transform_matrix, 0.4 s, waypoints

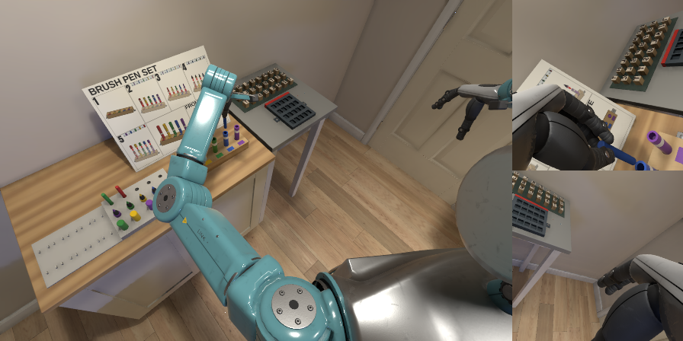R 484 -296 302, 0 0 -100, 100 0 0, 96, tips 15 -12 123, 21 106 124, 4 106 125. L 651 318 200, 5 1 -100, -100 -8 -5, 2, tips 15 -37 124, 24 -54 125, 6 -54 125. Base. Camera 53 309 742, 56 -11 -82, -10 -99 6
right matrix: -0.001 1.000 0.004 0.484 1.000 0.001 0.001 -0.296 0.001 0.004 -1.000 0.302; gripper: 0.096; thumb: 0.015 -0.012 0.123; index: 0.021 0.106 0.124; middle: 0.004 0.106 0.125
left matrix: 0.083 -0.995 0.048 0.651 -0.997 -0.083 0.005 0.318 -0.001 -0.048 -0.999 0.200; gripper: 0.002; thumb: 0.015 -0.037 0.124; index: 0.024 -0.054 0.125; middle: 0.006 -0.054 0.125
base: 0.000 0.000 0.000

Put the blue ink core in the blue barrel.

left matrix: 0.082 -0.996 0.043 0.650 -0.997 -0.083 -0.007 0.318 0.010 -0.043 -0.999 0.189; gripper: 0.000; thumb: 0.015 -0.042 0.123; index: 0.023 -0.051 0.124; middle: 0.006 -0.052 0.125
